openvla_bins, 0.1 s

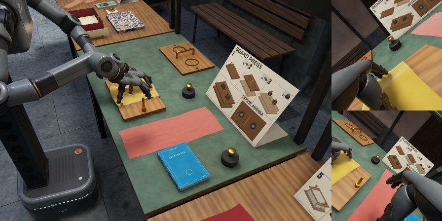R -138 -58 1143, 1 76 65, 89 -30 34, 96, tips 17 -13 122, 29 106 123, 6 107 124, -18 107 121. L -135 -119 1458, 11 73 68, -91 35 -23, 96, tips 17 11 122, 29 -103 125, 6 -105 125, -18 -105 121. Base. Camera 899, -1 -76 -65

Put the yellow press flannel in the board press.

128 128 128 128 128 128 255 128 128 128 128 128 128 128 128 128 128 128 128 127 129 128 128 128 128 255 128 128 128 128 128 128 128 128 128 128 128 128 128 128 128
